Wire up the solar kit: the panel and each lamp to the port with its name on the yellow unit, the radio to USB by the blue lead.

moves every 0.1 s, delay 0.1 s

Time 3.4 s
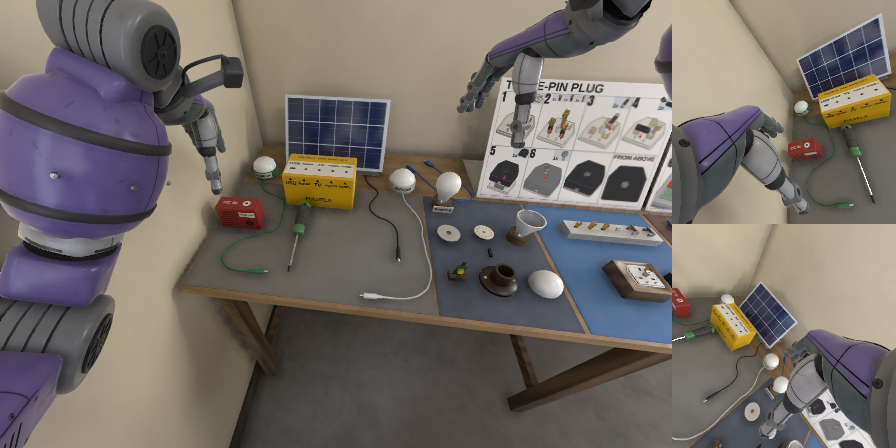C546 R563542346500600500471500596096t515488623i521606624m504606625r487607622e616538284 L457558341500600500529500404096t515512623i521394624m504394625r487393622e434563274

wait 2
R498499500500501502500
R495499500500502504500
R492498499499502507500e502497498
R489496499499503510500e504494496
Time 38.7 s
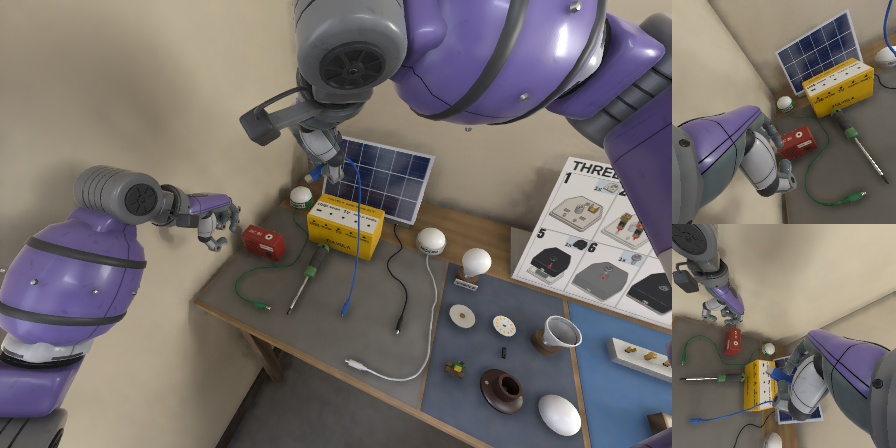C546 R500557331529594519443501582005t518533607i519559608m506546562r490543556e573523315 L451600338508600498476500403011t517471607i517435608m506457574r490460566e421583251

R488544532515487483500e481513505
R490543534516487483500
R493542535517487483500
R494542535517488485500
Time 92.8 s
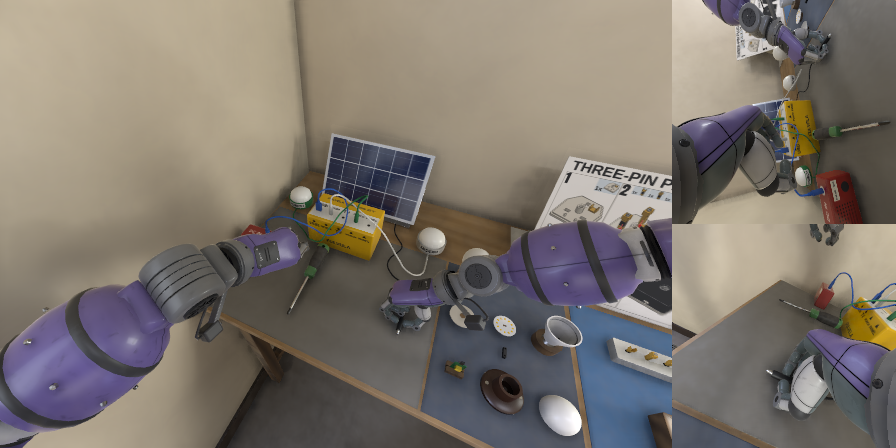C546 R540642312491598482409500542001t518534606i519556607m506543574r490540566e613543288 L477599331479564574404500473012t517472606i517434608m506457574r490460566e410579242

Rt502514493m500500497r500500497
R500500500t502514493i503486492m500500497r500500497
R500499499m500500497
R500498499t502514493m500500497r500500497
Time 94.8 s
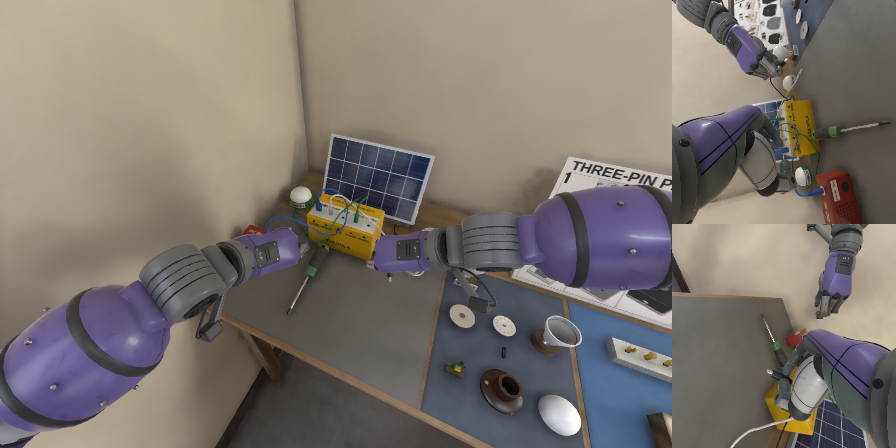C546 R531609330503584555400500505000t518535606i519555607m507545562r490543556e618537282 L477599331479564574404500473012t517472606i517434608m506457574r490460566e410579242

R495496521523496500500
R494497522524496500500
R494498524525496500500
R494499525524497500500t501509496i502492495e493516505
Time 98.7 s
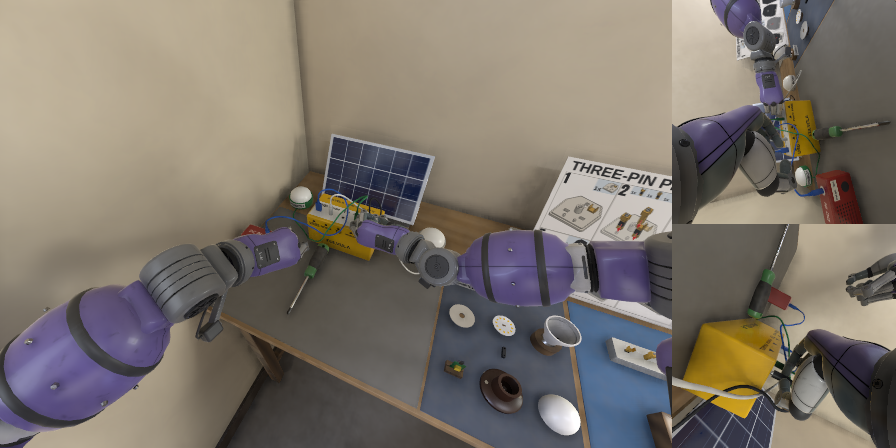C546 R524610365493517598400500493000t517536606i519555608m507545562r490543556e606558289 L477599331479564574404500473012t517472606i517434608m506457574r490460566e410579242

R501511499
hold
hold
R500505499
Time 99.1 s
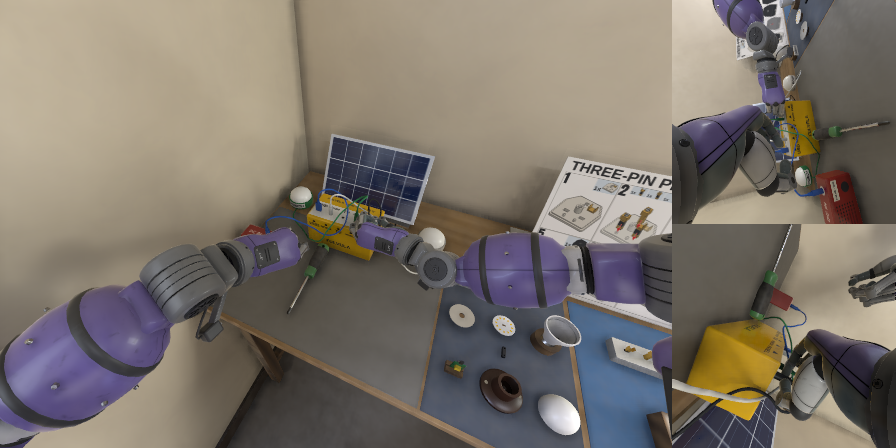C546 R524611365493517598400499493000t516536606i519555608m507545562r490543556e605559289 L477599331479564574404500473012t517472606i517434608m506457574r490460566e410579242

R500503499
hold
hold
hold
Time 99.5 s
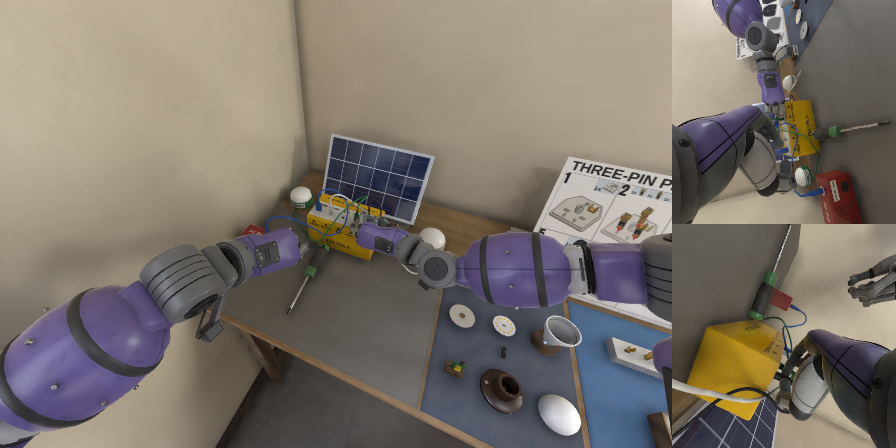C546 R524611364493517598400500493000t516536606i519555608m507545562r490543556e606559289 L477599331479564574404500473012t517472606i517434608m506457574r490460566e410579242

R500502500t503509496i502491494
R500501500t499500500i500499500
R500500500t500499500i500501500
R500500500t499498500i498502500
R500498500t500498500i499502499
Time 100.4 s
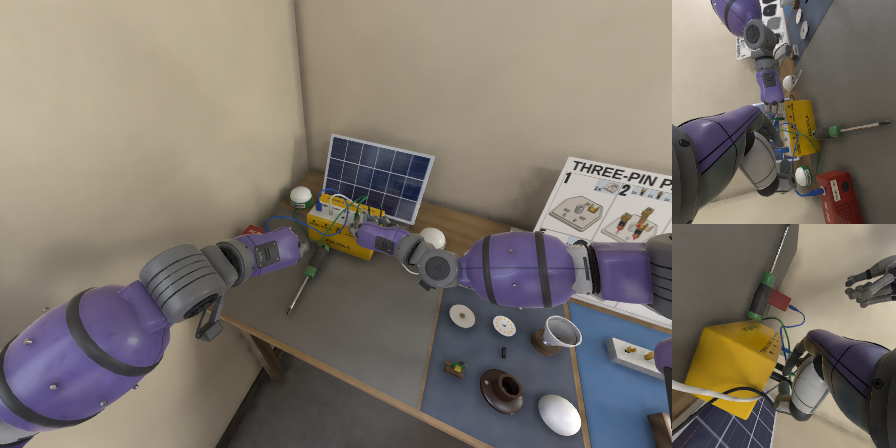C546 R525610362493518598400500493010t516528607i518562608m507544564r490542558e607557288 L477599331479564574404500473012t517472606i517434608m506457574r490460566e410579242

R507491468496500500500m500500507r500499506
R514486459494500499500m500500505
R519484455492500499500
R523483459491500499500r500500501
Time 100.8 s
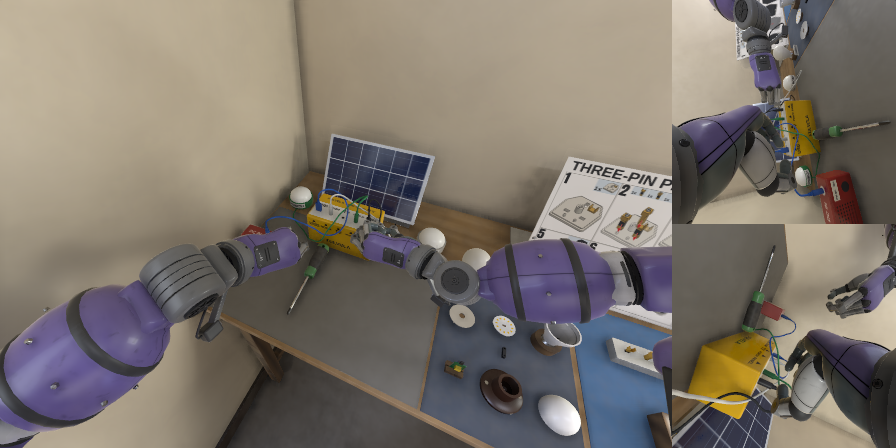C546 R529605348493524597400500493013t517527606i517567608m507543573r490540565e616549280 L477599331479564574404500473012t517472606i517434608m506457574r490460566e410579242

R524486465492500500500r500500501
R520490475495500500500
R515493484497499500500
R508497492
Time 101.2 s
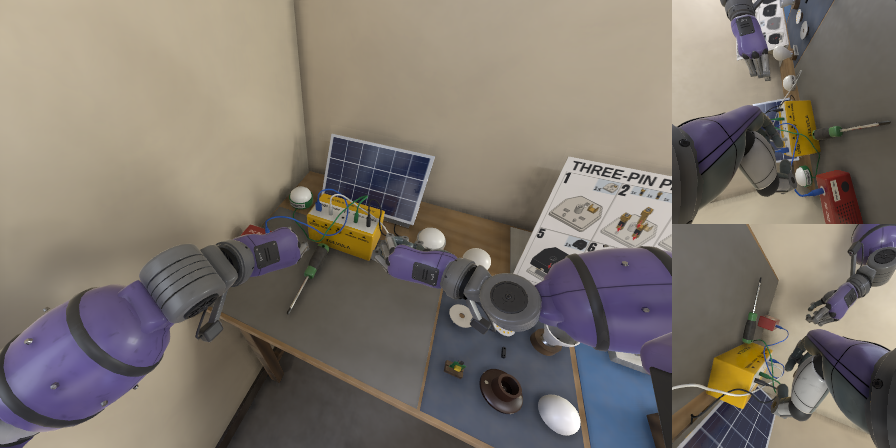C546 R538600334493533594400500493012t517528606i517567608m507543574r490540566e624539271 L477599331479564574404500473012t517472606i517434608m506457574r490460566e410579242

R503499498499500500500
hold
hold
hold
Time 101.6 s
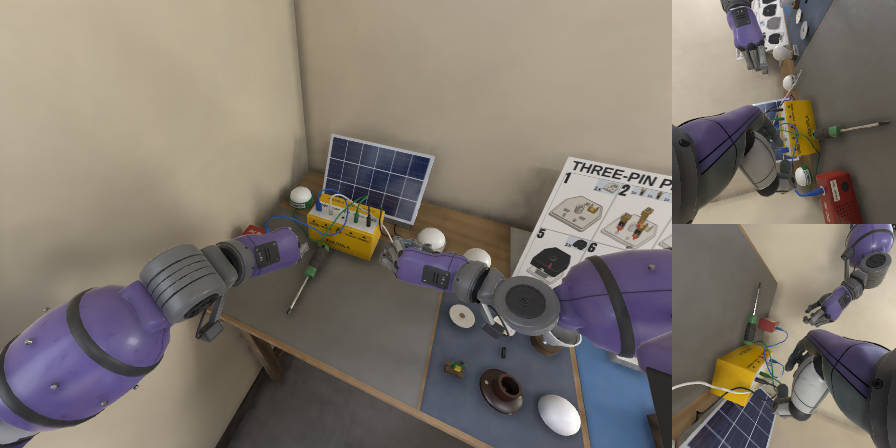C546 R539600333493535594400500492012t517528606i517567608m507543574r490540566e624538271 L477599331479564574404500473012t517472606i517434608m506457574r490460566e410579242

hold
hold
hold
hold
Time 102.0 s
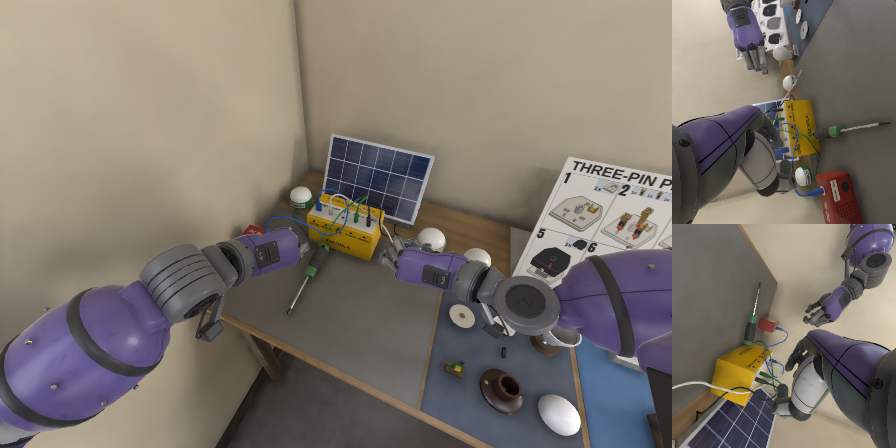C546 R539600333493535594400500492012t517528606i517567608m507543574r490540566e624538271 L477599331479564574404500473012t517472606i517434608m506457574r490460566e410579242

hold
hold
hold
hold
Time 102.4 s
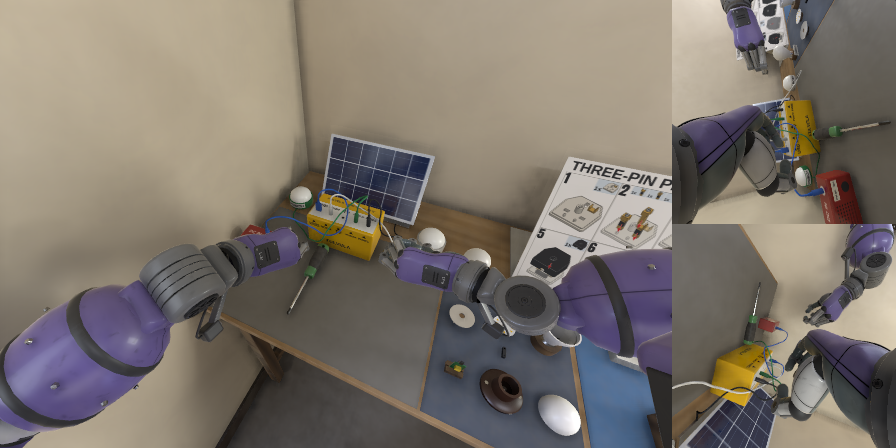C546 R539600333493535594400500493012t517528606i517567608m507543574r490540566e624538271 L477599331479564574404500473012t517472606i517434608m506457574r490460566e410579242

done
